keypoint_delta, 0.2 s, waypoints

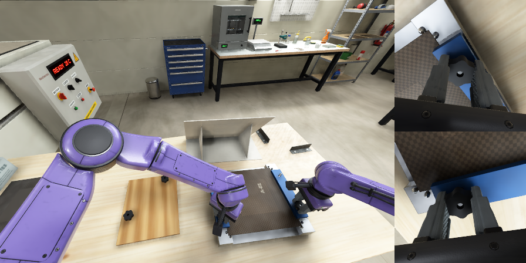R 396 596 233, 0 100 0, -3 0 100, 31. L 92 594 198, 0 100 0, -81 0 59, 31. Base. Camera 670, 0 67 74, 100 0 0

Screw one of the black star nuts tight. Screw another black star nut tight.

R500500499480500487521500514 L499500501502500524499500476 B500500500
